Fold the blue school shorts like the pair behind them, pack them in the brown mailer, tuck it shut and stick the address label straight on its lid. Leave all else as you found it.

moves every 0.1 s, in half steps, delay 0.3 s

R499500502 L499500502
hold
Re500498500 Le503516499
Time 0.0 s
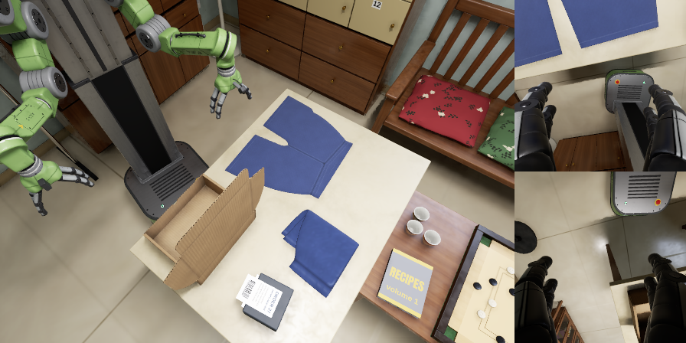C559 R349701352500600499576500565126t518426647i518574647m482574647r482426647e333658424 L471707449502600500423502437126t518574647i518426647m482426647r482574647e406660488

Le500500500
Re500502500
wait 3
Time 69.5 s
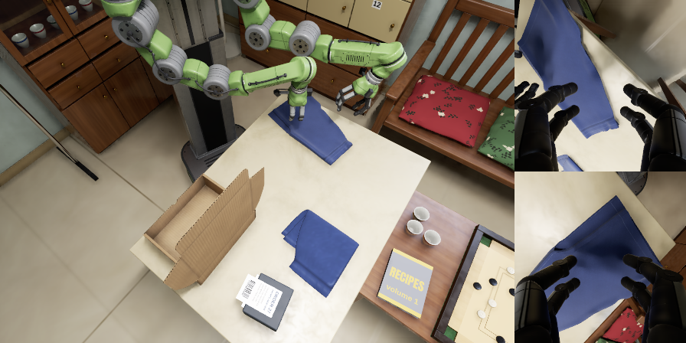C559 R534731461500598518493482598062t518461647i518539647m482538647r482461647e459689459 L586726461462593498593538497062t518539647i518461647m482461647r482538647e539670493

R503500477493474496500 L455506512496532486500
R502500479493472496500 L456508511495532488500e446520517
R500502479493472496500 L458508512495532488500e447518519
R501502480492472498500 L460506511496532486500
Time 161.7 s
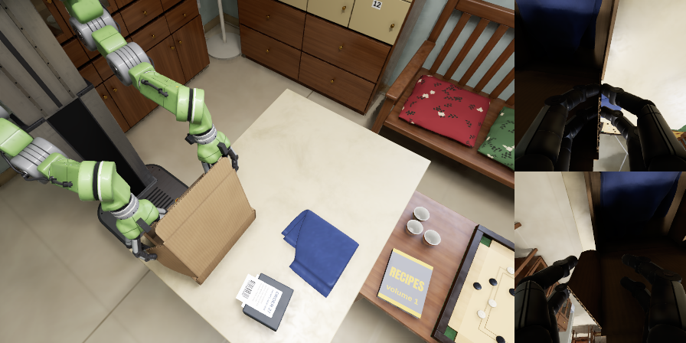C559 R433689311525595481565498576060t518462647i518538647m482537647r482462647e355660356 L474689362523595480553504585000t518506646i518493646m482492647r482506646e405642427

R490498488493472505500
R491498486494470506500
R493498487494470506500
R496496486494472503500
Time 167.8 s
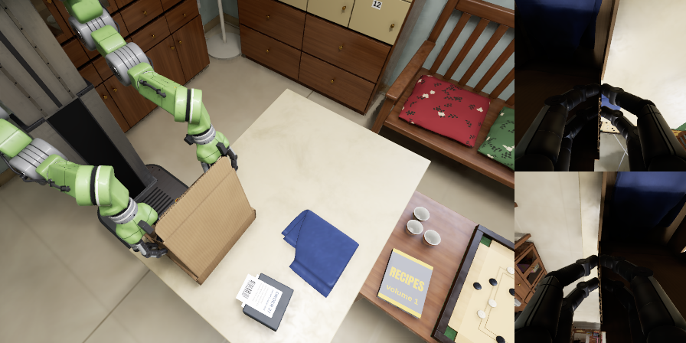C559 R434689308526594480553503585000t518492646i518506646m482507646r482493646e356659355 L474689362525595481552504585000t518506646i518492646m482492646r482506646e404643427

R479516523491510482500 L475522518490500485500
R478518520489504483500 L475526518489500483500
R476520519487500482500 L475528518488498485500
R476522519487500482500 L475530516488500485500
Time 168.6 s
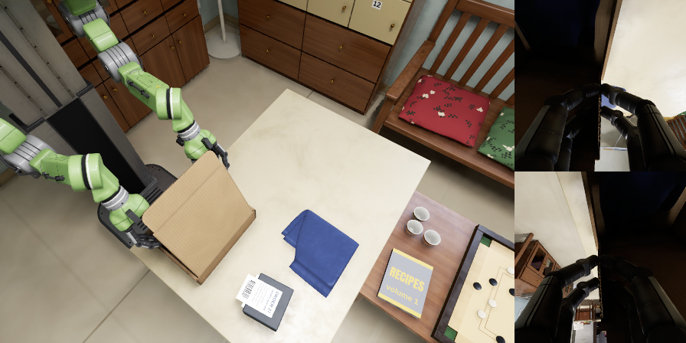C559 R428694315542585467566496575000t518492646i518506646m482507646r482493646e338670366 L467695367540586469553506585000t518506645i518492646m482493646r482506646e389652441

R494504503
Lr500487494
hold
R499498502
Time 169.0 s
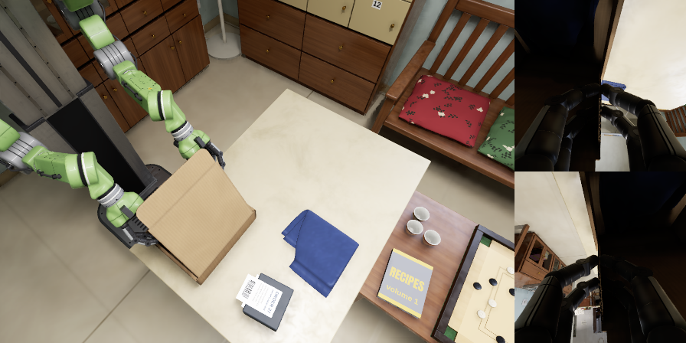C559 R425698317549579463566495575000t518492647i518506646m482507646r482493646e329673370 L464698369548580463554506584000t518506645i518492646m482493646r482506646e383656449

hold
R500498500 L500506500 B499500500
R504498497 L503506499 B498500500
R506498497 L506506497 B496500500
R507498495 L508504493 B494500500
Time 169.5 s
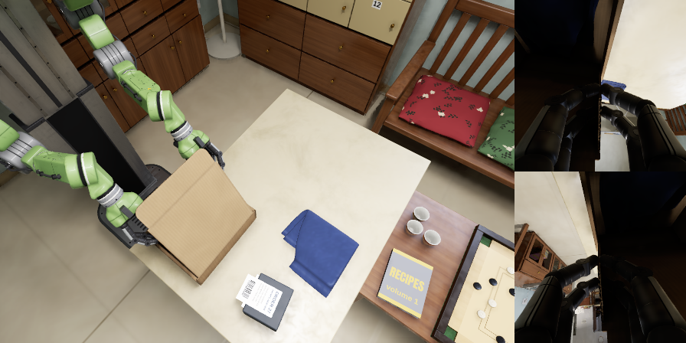C559 R425698317549578462566495575000t518492647i518506646m482507646r482493646e328673371 L464699369549579463554506584000t518506645i518492646m482493646r482506646e382656449

R511498492 L511504492t500490496 B492500500
R512498490 L512504490 B491500500
R515498490 L515504490 B490500500
R518498487 L518504487 B488500500
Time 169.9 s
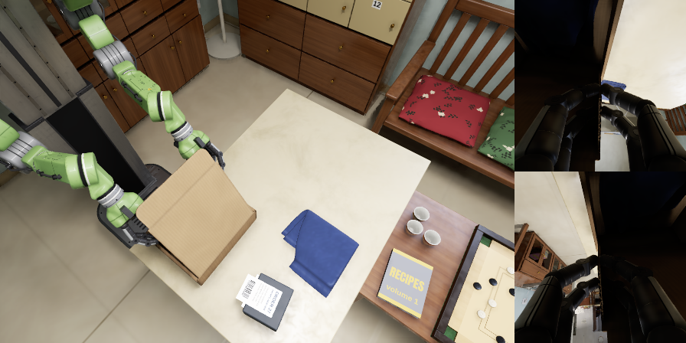C559 R425698317549578462566495575000t518492647i518506646m482507646r482493646e328673371 L464699369549579463554506584000t518506645i518492646m482493646r482506646e382656449

R519498485 L519504485 B487500500
R520496483 L522504484 B486500500
R522496484 L523504483 B485500500
R523498483 L524504481 B484500500
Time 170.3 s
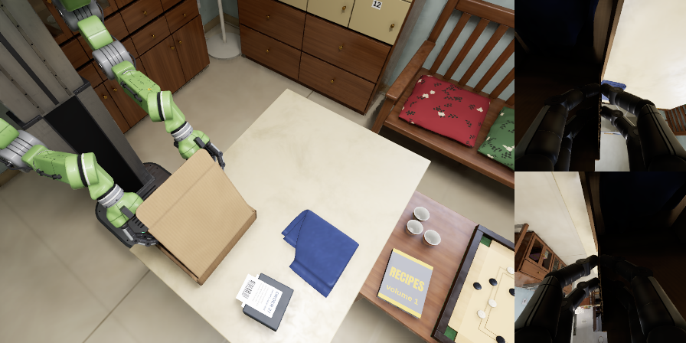C559 R425698317549578462566495575000t518492647i518506646m482507646r482493646e328672372 L464699369549579463554506584000t518506646i518492646m482493646r482506646e381656449

R523498483 L524504481 B484500500
R524498481 L524504481 B483500500
R526496480 L526502480 B483500500
R526496480 L526502480 B483500500
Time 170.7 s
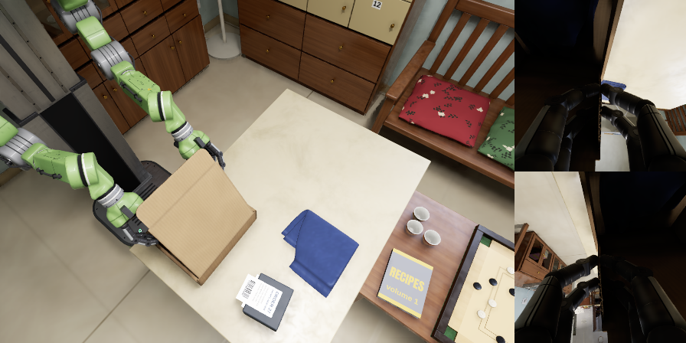C559 R425698317549578462566495575000t518492647i518506646m482507646r482493646e328671373 L465699369549579463554506584000t518506646i518492646m482493646r482506646e381656448

R525496482 L525504482 B483500500
R525498482 L525504482 B483500500
R523498483 L524504481 B484500500
R523498483 L523504483 B484500500
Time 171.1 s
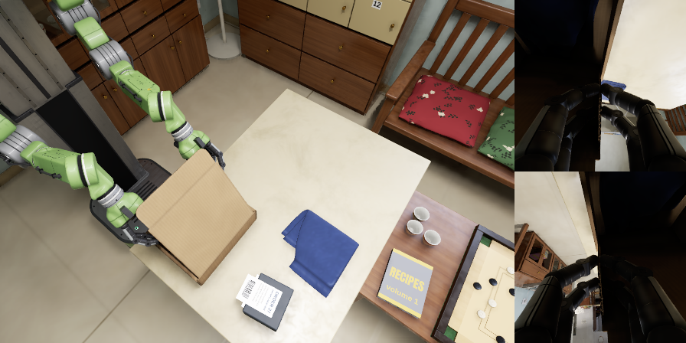C559 R425698317549578462566495575000t518492647i518506646m482507646r482493646e328669374 L465699369549579463554506584000t518506646i518492646m482493646r482506646e380655447

R522498484 L522502484 B485500500
R519496485 L519502485 B486500500
R516498486 L516502486 B488500500
R516498486 L516502486 B488500500
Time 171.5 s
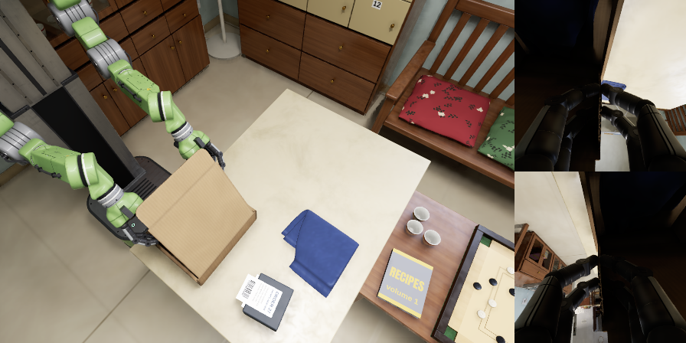C559 R425698317549578462566495575000t518492647i518506646m482507646r482493646e328667375 L464699369549579463554506584000t518506646i518492646m482493646r482506646e379653447

R515496490 L515502490 B490500500
R511498492 L511502492 B491500500
R510498494t500511495i501486493m501486493r501512494 L508502493 B493500500
R507498495 L506502494 B494500500
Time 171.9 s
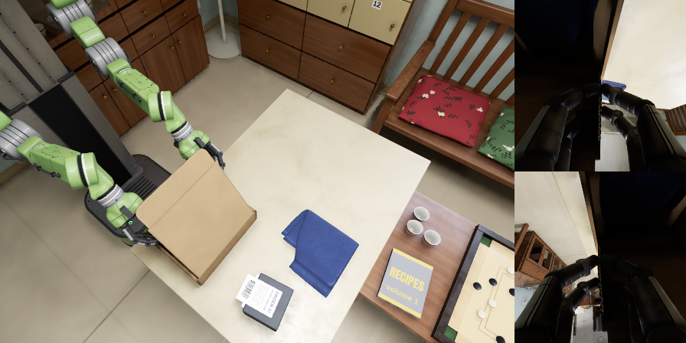C559 R425698317549578462566495575000t518492647i518506646m482507646r482493646e328665376 L464699369549579463554506584000t518506646i518492646m482493646r482506646e379652447

R504496497 L504502497
R501496498 B498500500
L500502500
R500498500
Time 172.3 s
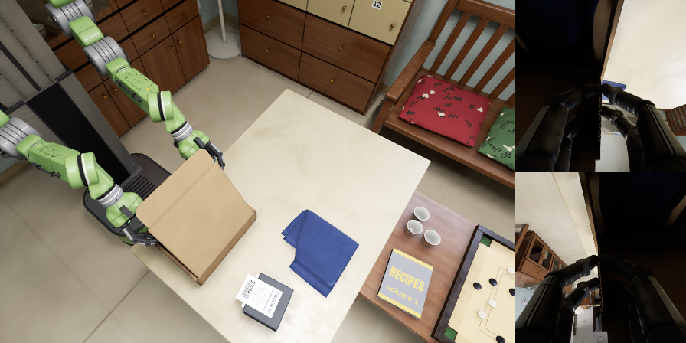C559 R425698317549578462566495575000t518492647i518506646m482507646r482493646e327663377 L464699369549579463554506584000t518506646i518492646m482493646r482506646e378651447

hold
hold
hold
L499498502
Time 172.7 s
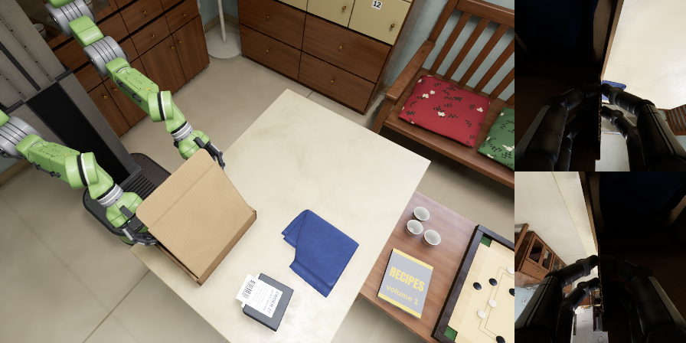C559 R425698317549578462566495575000t518492647i518506646m482507646r482493646e327663377 L464699369549579463554506584000t518506646i518492646m482493646r482506646e378651447

hold
R496500503498500499500 L496500503498500499500
R493506505497500496500 L493504505497500496500
R489510508497500494500 L489510508495502493500
R485514508493500492500 L486512509493502492500
R484518509492500489500 L485516510492502489500
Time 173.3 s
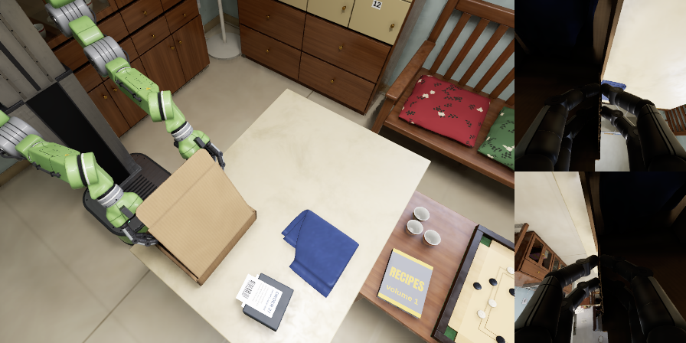C559 R425698317549578462566495575000t518492647i518506646m482507646r482493646e327663377 L464699369549579463554506584000t518506646i518492646m482492646r482506646e378651447

R483520511490500488500 L485518510490502488500
R485520510490500488500 L485520510490500488500
R486520509490500488500 L485520510490500488500
R486520509490500488500 L486520509491500486500
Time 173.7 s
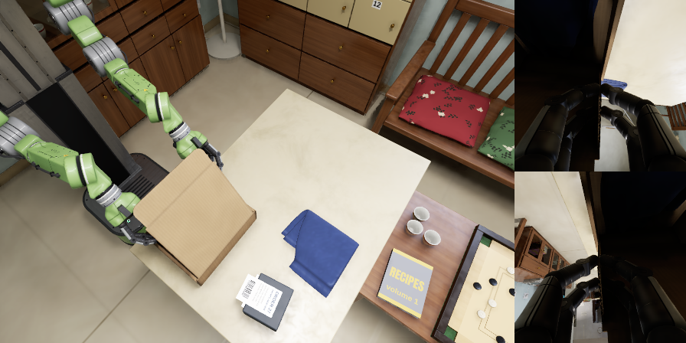C559 R423701318554574459565495576000t518492647i518506646m482507646r482493646e322667380 L462701371552575459556506583000t518506646i518492646m482493647r482506646e374654451

R486522509490500488500 L488522510491500486500t500489494i500509496m500516492r500486493
R488522510490500488500 L488524510491500486500
R489524508489500487500 L488524510491502486500
R489524508489498487500 L491524509491502486500
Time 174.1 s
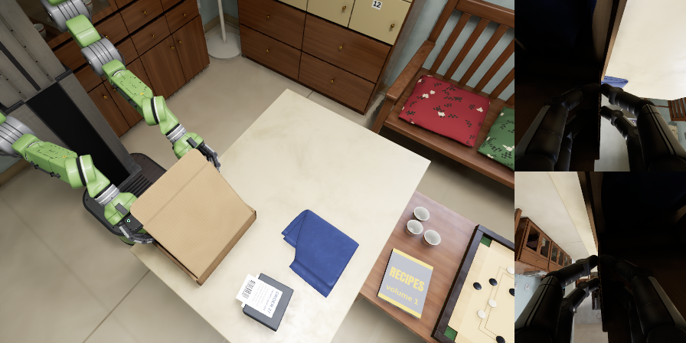C559 R420705320559566454565495576000t518492647i518506646m482508646r482494646e315670384 L460706372558567455557506582000t518506646i518492646m482493647r482506646e369659456

R489524508490498488500 L492524507490500488500
R490524506490500488500 L492524507490500488500
R490524506490500488500 L492524507491500486500
R489524508490500488500i501486493m501486493r501511495 L492524507491500486500
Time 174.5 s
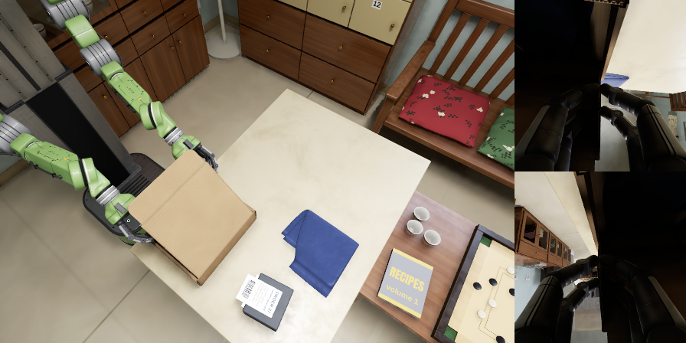C559 R418710321565557450564495577000t518492647i518506646m482507646r482493646e309673387 L458710374564559450558505581000t518506646i518492646m482492646r482506646e364663460

R490522506490500488500 L493522505491500486500
R490522506490500488500 L492524507490500488500
R490522506490500488500 L493522505490500488500
R493520505492498489500 L493518505494500490500
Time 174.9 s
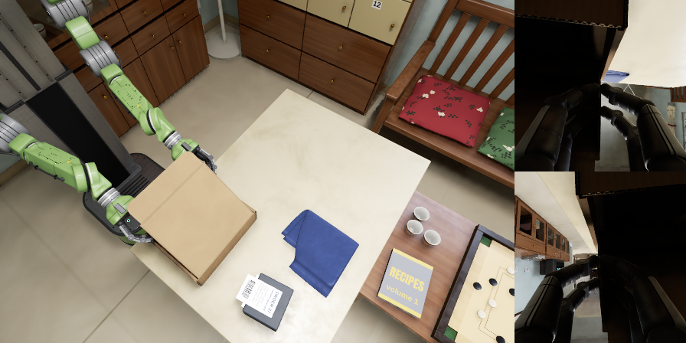C559 R417714322569548447563496578000t518492647i518506646m482508646r482493646e304674390 L457715375569549447559505581000t518506646i518492646m482492646r482506646e361666463

R495514504495498493500 L494514503495502493500
R498506504496500495500 L496506503
R499504502 L497502501499500497500
R499500502
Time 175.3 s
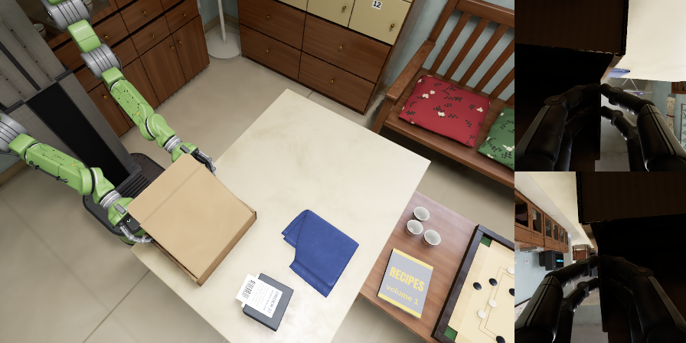C559 R415719323573539444562496578000t518492647i518506646m482507646r482493646e302675391 L456720376572541444560504580000t518506646i518492646m482492646r482506646e360670464

hold
hold
L497496501t500495498i500506498m500508497r500493497
L496496503t499500500i500501500m500501500r500499500
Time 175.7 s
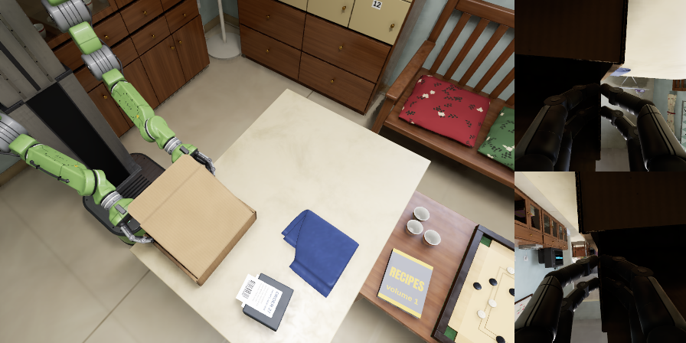C559 R415720324574537443562496578000t518492647i518506646m482507646r482493646e302675391 L456721376573538443560504580000t518506645i518492646m482493646r482506646e359671465

L493494505501500498500t500501500i500499500m500499500r500501500
L491492509503502499500t500501500i500498500m500498500r500501500
L487492511504502497500t500501499i500497499m500498499r500501499
L482490517504502497500t500501499i500497500m500497500r500502499
Rt500512494i501486493m501487494r501511495 L468478531504502497500t500508499i500491500m500491500r500509499
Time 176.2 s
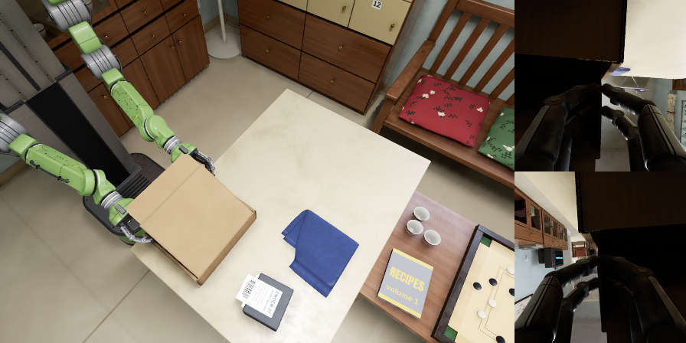C559 R415720324574537443562496578000t518492647i518506646m482507646r482493646e302675391 L455720377573538443560503580002t518508646i518491646m482491647r482509647e359671465

L460468546503502499500t500515499i500486500m500486500r500516499
L469474558504500502500t500519500i500483500m500483500r500518500
L494484562503500504500t500518501i500481501m500482500r500518501
L525494563503500504500t500516501i500481501m500482500r500517501
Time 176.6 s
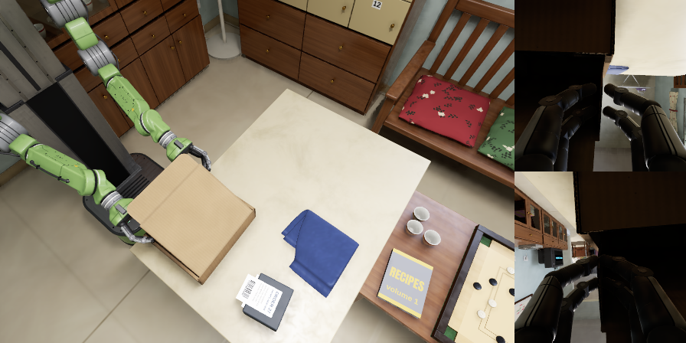C559 R415720324574537444562496579000t518492646i518506646m482507646r482493646e302675391 L450717382572539443562500579014t518515646i518485646m482485647r482514646e355670470

L548496564504500505500t500516500i500481500m500482500r500518500
L553492558507498508500t500517500i500482500m500481500r500518500
L548486546510498512500t500517500i500482500m500481500r500518500
L541478524514500516500t500517500i500482500m500482500r500518500
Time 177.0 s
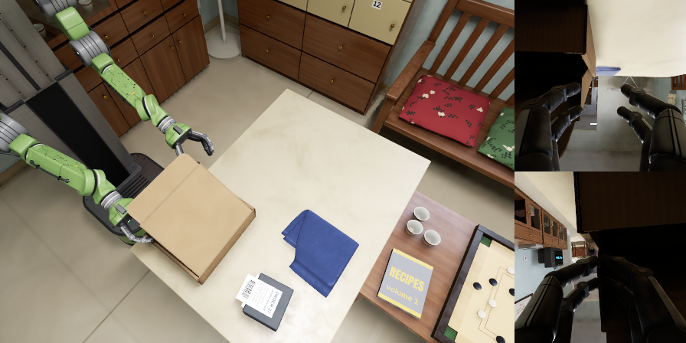C559 R415720324574537444562496579000t518492646i518506646m482507646r482493646e302675391 L451714394571542444562500579060t518538647i518462647m482464647r482536647e349666477

L537470506517500520500t500512500m500487500r500514500
L535462494517500523500
L531460485518500525500
L527460476518500525500
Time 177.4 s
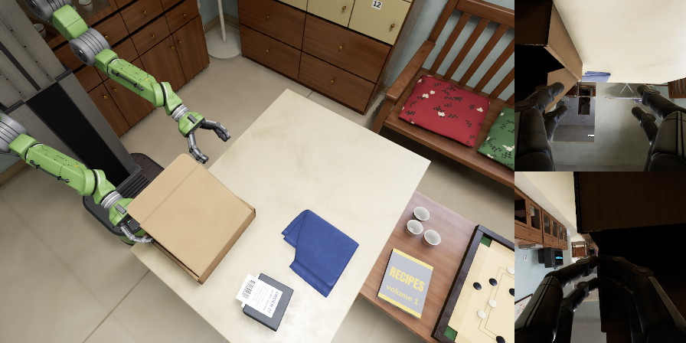C559 R415720324574537444562496579000t518492646i518506646m482507646r482493646e302675391 L460711402567553448562500579105t518560647i518439647m482441647r482559647e352662474

L522462471518502525500
L517464464516502525500
L515466458515502526500
L511476454515504524500
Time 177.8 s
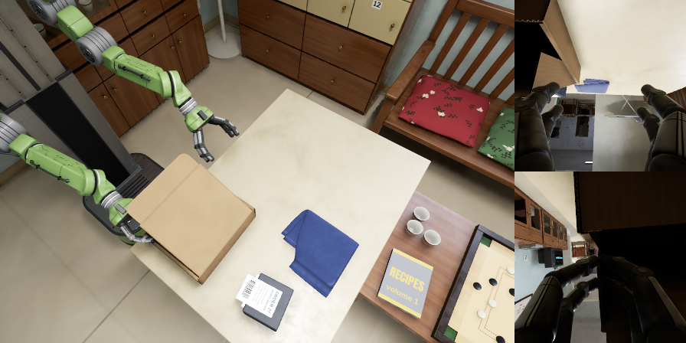C559 R415720324574537444562496579000t518492646i518506646m482507646r482493646e302675391 L466704399556570455562501579112t518564647i518436647m482436647r482564647e363657467

L505484448511508522500
L492492439509510518500
L481494429506514514500
L472500424505514512500
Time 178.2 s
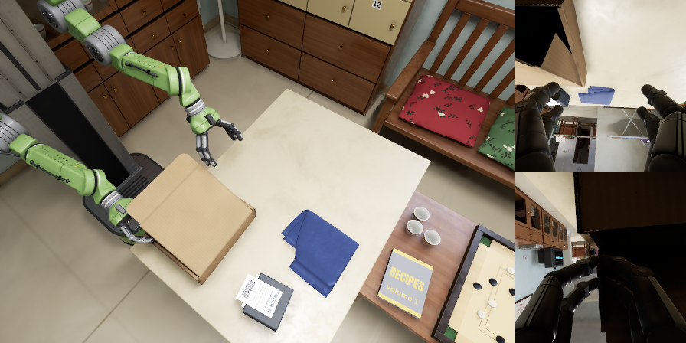C559 R415720324574537443562496578000t518492646i518506646m482507646r482493646e302675391 L469699390542583462563504577112t518564647i518436647m482436647r482564647e376649457

L471504421503514511500
L480506422502514510500
L492512421500514509500
L499520420499512506500
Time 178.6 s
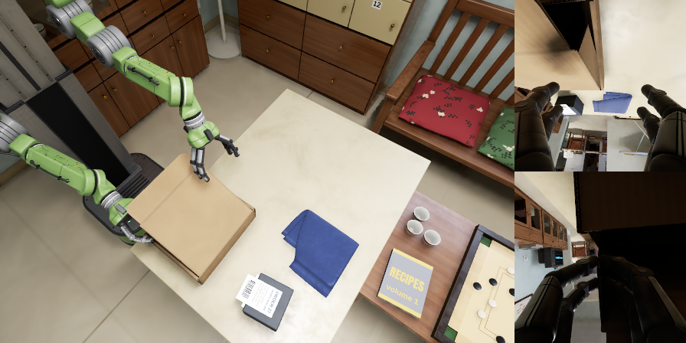C559 R415720324574537443562496578000t518492646i518506646m482507646r482493646e302675391 L465699375529588463569507572112t518564647i518436647m482436647r482564647e385643447

L502528424500512504500
L495532436500510504500
L488534451498508504500
L485534469499506502500e511504474
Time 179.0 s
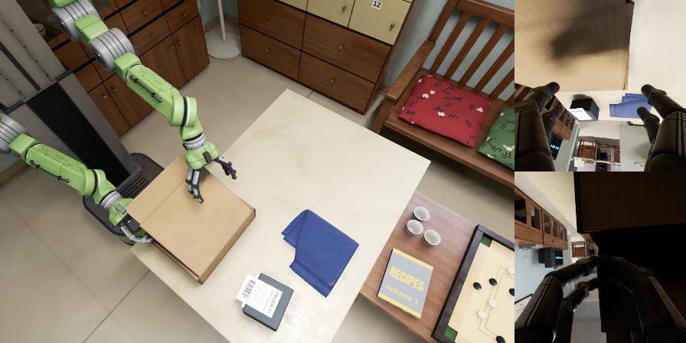C559 R415720324574537443562496578000t518492646i518506646m482508646r482493646e302675391 L464703357520590461575511565112t518564647i518436647m482436647r482564647e392637436

Re504500497 L489528487e504516488
L492516498498500499500e500512496
L497504501e501500498
hold
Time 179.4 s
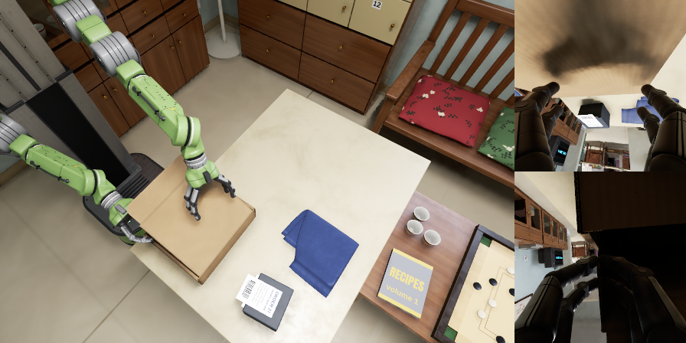C559 R415720324574537443562497579000t518492646i518506646m482508646r482493646e302676391 L462711348516591461579513561112t518564647i518436647m482436647r482564647e398633426

hold
hold
hold
hold
L496496503
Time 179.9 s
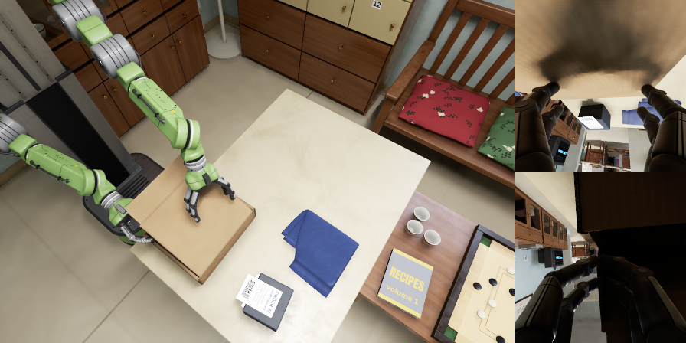C559 R415720324574537444562496579000t518492646i518506646m482508646r482493646e302675391 L461712348516590460578513561112t518564647i518436647m482436647r482564647e398635426

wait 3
R497498501t500506497i500493497m500493497r500505498
R495498502t500499500i500499500m500499500r500501500
R492496502499498502500i500501500m500501500r500499500
R488494505t500499500i500502500m500501500r500498500
R485492508496498503500t500499499i500502499m500502499r500498499
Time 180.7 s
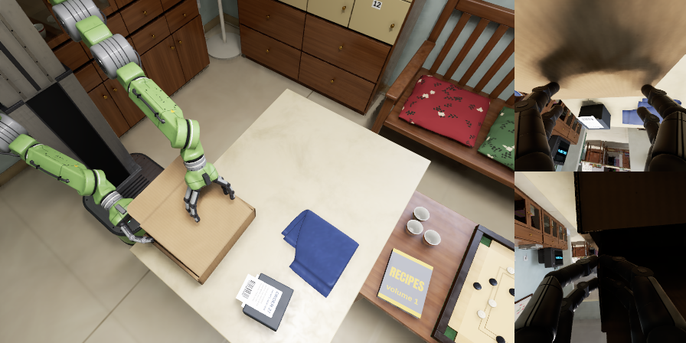C559 R415720324574537444562496579000t518492647i518506646m482508646r482493646e302675391 L461712348516590460578513561112t518564647i518436647m482436647r482564647e397635426

R483488511496498503500t500498500i500503500m500502500r500497500
R470482523498498504500t500494500i500509500m500507500r500493500
R457474534500498504500m500506500
R451470542503500504500m500504500r500495500
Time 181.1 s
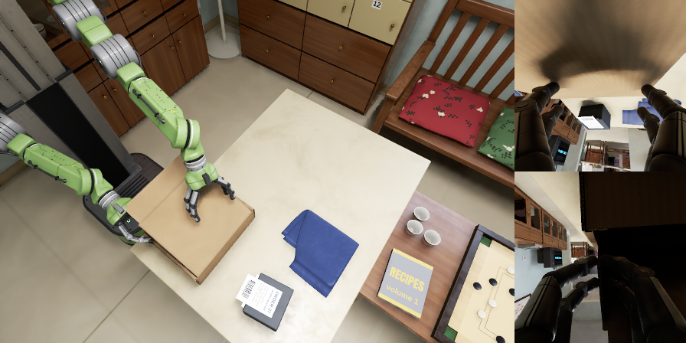C559 R413720324574537444561498579003t518489647i518508647m482510647r482491646e299676392 L461712348516590460578513561112t518564647i518436647m482436647r482564647e397635426

R453468545503500504500i500502500
R456468549504500505500
R459468553505500507500
R462466550507500508500
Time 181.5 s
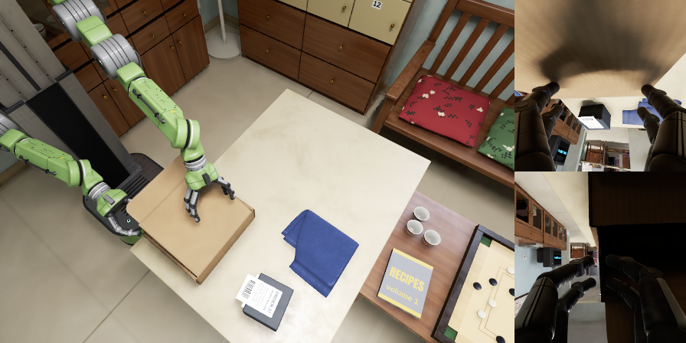C559 R405715330573540445560500580016t518484647i518516647m482516646r482485646e290676397 L461712348516590460578513561112t518564647i518436647m482436647r482564647e397635426

R468464544506500510500
R479460532510500512500
R491456522514498516500
R504456518517496518500
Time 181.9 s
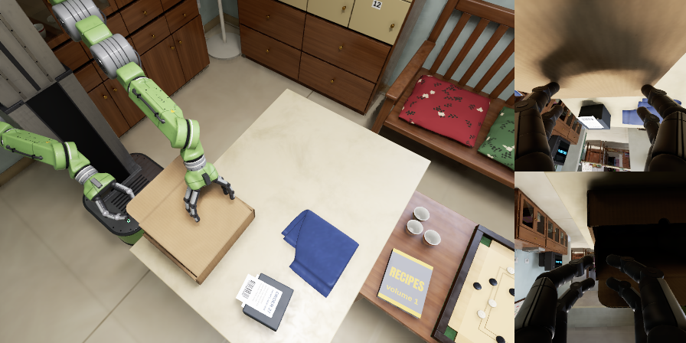C559 R396709341571546447560500580017t518483647i518517647m482516646r482484646e279674400 L461712348516590460578513561112t518564647i518436647m482436647r482564647e397635426

R510456519519494519500
R516460517521496520500
R521462516521496520500
R527466510520496522500
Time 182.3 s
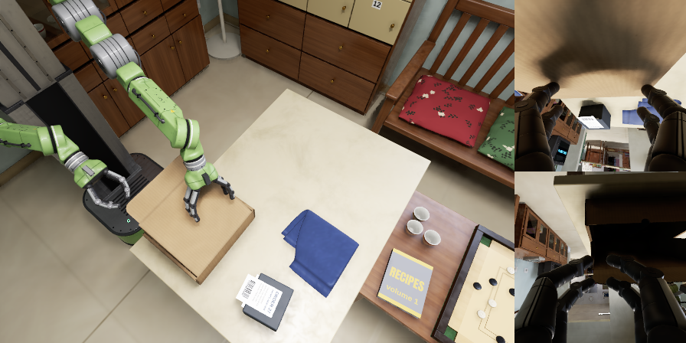C559 R394701346566558452559499581017t518483647i518517647m482516646r482484646e279674400 L461712348516590460578513561112t518564647i518436647m482436647r482564647e397635426

R532468503520496522500
R537470499523498521500
R538474500523498521500
R537480504520498522500
